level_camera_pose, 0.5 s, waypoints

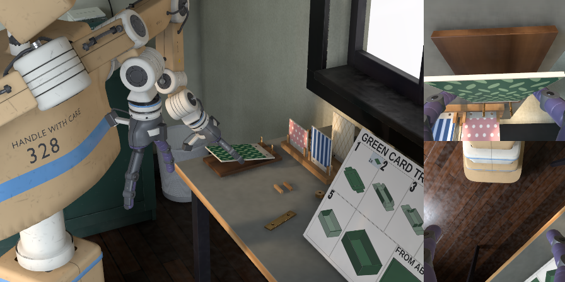R -133 702 1167, 0 100 0, 47 0 88, 126, tips 0 -74 146, 0 74 147. L 35 971 1782, 56 78 29, -46 0 89, 93, tips 0 55 146, 0 -54 147. Base. Camera 1015, -1 46 89, 100 2 0
R467676542500600500547500588126t500500500i500500500 L509743695556578529454500589093t500500500i500500500 B500500500

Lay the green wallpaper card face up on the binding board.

L509747695567566534454500589079t500479500i500531498 B500500499
